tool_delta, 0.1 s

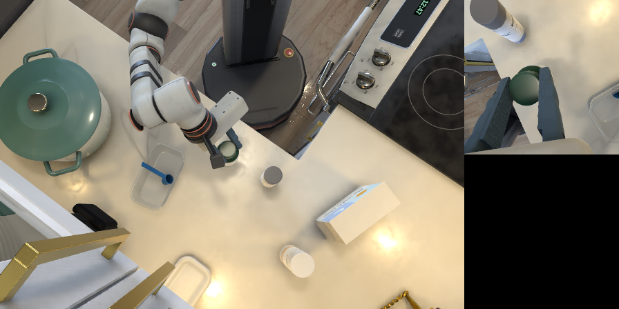R -20 788 121, 35 87 -35, -71 0 -71, 37. Camera 936, 0 99 16, 100 0 0

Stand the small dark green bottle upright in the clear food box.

R499505494500500500491
